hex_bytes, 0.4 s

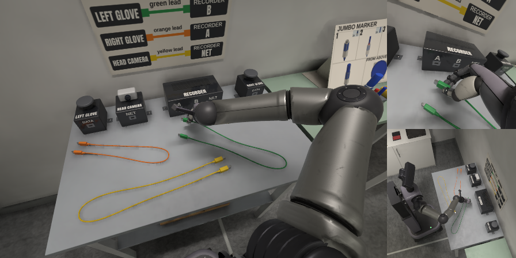R -16 499 471, -43 89 14, 32 0 95, 4, tips 12 29 104, 20 46 105, 7 47 105, -8 34 49. Base. Head -26 50. Camera 568, 0 76 65, 100 0 0

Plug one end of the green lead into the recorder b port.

80182876C758817B33FFF8057B082380D8218167FC81D80E80080D7ED800800800800800
